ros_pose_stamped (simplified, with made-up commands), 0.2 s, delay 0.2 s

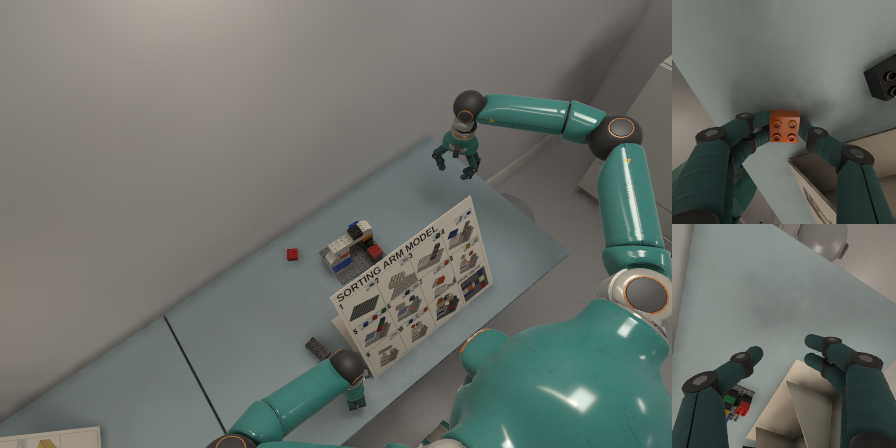R 562 -324 973, 0 0 -100, -87 -49 0, 46, tips 0 -32 145, 12 31 147, -12 31 146. L 307 241 822, 0 -1 -100, 92 -40 1, 26, tips 0 22 145, 12 -21 146, -12 -20 147. Base. Camera 123 304 1932, 45 -24 -86, -60 -80 -9
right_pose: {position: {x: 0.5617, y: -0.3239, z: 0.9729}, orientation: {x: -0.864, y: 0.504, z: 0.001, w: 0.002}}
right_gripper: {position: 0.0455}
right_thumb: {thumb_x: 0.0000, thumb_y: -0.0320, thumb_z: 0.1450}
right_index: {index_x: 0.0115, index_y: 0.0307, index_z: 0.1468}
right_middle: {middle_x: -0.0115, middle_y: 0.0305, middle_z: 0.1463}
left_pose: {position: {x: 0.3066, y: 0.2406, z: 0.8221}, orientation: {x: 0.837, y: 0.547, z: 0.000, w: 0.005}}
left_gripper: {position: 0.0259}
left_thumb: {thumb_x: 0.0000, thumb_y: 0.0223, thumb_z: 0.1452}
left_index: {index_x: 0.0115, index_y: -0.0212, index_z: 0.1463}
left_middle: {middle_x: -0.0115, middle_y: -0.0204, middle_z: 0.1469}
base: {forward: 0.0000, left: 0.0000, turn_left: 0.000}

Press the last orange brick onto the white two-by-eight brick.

right_pose: {position: {x: 0.5616, y: -0.3240, z: 0.9730}, orientation: {x: -0.864, y: 0.504, z: 0.001, w: 0.002}}
right_gripper: {position: 0.0453}
right_thumb: {thumb_x: 0.0000, thumb_y: -0.0321, thumb_z: 0.1449}
right_index: {index_x: 0.0115, index_y: 0.0306, index_z: 0.1469}
right_middle: {middle_x: -0.0115, middle_y: 0.0307, middle_z: 0.1463}
left_pose: {position: {x: 0.3065, y: 0.2406, z: 0.8231}, orientation: {x: 0.837, y: 0.547, z: 0.000, w: 0.005}}
left_gripper: {position: 0.0103}
left_thumb: {thumb_x: 0.0000, thumb_y: -0.0049, thumb_z: 0.1322}
left_index: {index_x: 0.0115, index_y: 0.0000, index_z: 0.1382}
left_middle: {middle_x: -0.0115, middle_y: 0.0019, middle_z: 0.1375}
